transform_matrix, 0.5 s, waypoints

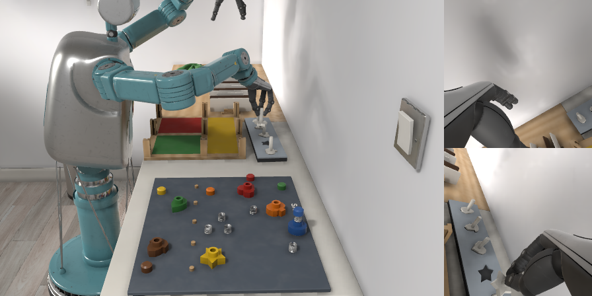R 582 -267 150, 6 -1 -100, 93 36 5, 0, tips 16 37 124, 20 45 124, 3 55 126. L 562 81 413, 0 0 -100, -100 0 0, 96, tips 15 12 123, 21 -106 124, 4 -106 125. Base. Camera 103 -1614 652, 23 88 -41, 97 -25 0
right matrix: -0.359 0.931 0.062 0.582 0.933 0.360 -0.009 -0.267 -0.030 0.055 -0.998 0.150; gripper: 0.000; thumb: 0.016 0.037 0.124; index: 0.020 0.045 0.124; middle: 0.003 0.055 0.126
left matrix: 0.000 -1.000 0.000 0.562 -1.000 0.000 0.001 0.081 -0.001 0.000 -1.000 0.413; gripper: 0.096; thumb: 0.015 0.012 0.123; index: 0.021 -0.106 0.124; middle: 0.004 -0.106 0.125
base: 0.000 0.000 0.000

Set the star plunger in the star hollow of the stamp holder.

right matrix: -0.359 0.931 0.064 0.616 0.933 0.360 -0.008 -0.240 -0.031 0.057 -0.998 0.111; thumb: 0.013 0.041 0.122; middle: 0.005 0.049 0.123
left matrix: 0.000 -1.000 0.000 0.562 -1.000 0.000 0.000 0.081 0.000 0.000 -1.000 0.413
